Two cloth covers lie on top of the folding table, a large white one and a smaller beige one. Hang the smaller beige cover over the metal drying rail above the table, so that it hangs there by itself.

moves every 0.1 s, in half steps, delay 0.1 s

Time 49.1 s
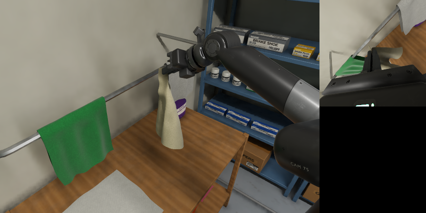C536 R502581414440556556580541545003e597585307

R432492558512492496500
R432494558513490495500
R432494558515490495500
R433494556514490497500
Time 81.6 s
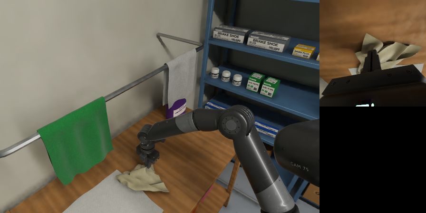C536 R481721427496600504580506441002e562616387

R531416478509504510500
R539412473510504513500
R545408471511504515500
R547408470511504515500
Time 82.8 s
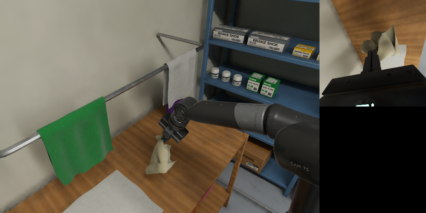C536 R502659413465589530568546442002e593585330

R506390496513500516500
R506388496513500516500
R507388494514500514500
R507388494514500514500
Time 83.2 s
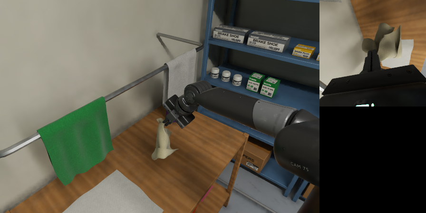C536 R504634412455581538561559447002e595585314

R506388496513500516500
R506388496513500516500
R506388496513500516500
R506388496515500517500
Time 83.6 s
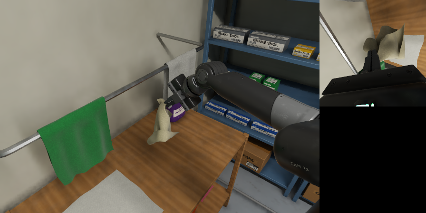C536 R505610411447571546554570453002e596585306

R506392496513500516500
R505400493512500514500e498502488
R504418495511500511500e496502490
R503440497507500509500
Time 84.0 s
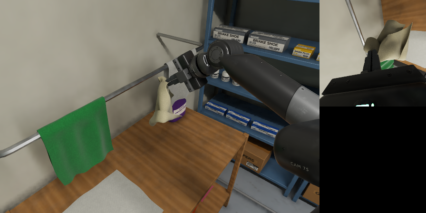C536 R507587410440561552546579460002e597586303

R502468501504500506500
hold
hold
hold
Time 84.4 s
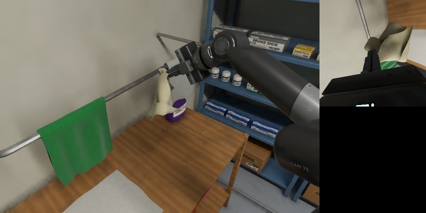C536 R507581410438557553543582462002e597586302

hold
hold
hold
hold
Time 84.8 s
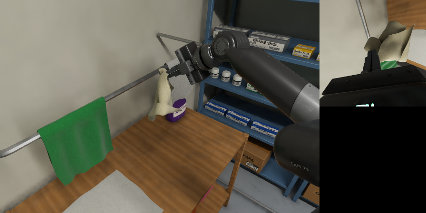C536 R507581410438557553543582462002e597586302

hold
hold
hold
hold
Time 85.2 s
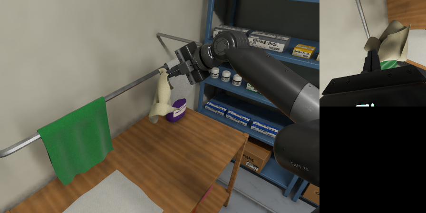C536 R507581410438557553543582462002e597586302

hold
hold
hold
hold
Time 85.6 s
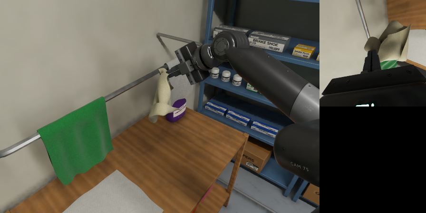C536 R507581410438557553543582462002e597586302

hold
hold
hold
hold
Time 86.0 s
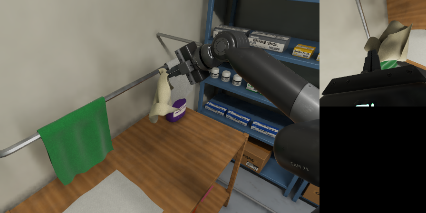C536 R507581410438557553543582462002e597586302

hold
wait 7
R507520505497500497500
R515544515494500493500
R523568523489500489500
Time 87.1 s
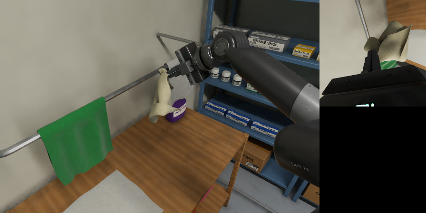C536 R507582410438558553544582462002e597586303

R528584527486500486500
R531596530485500483500
R534600532486500481500
R534602532486500481500
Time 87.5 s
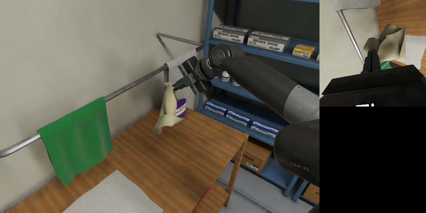C536 R513601416445569547552572455002e597585306

R534602532484500482500
R534602532484500482500
R536602533484500480500
R534600532486500481500
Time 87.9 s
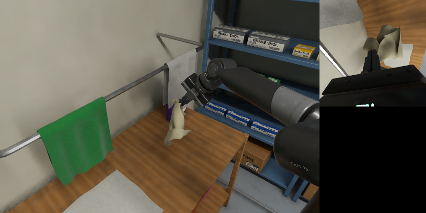C536 R521623423455581538561559447002e597584313

R534600532485500483500
R536600533484500482500
R536600533484500480500
R534600532484500480500
